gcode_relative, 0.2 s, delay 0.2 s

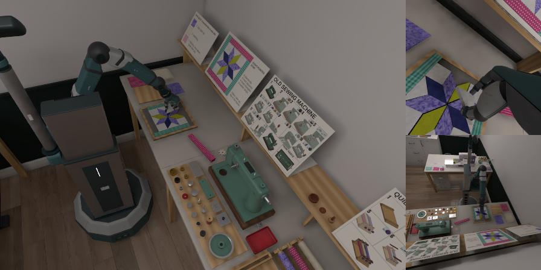R 102 -498 115, 9 20 -98, -8 -98 -20, 19, tips 15 22 124, 15 68 126, 7 44 68. Base. Camera -1062 -158 1247, 59 -30 -75, -38 -92 7

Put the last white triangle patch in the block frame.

G91 G1 X1.3 Y-4.3 Z0.1 A3.1 B-2.2 C-6.8 S4.6
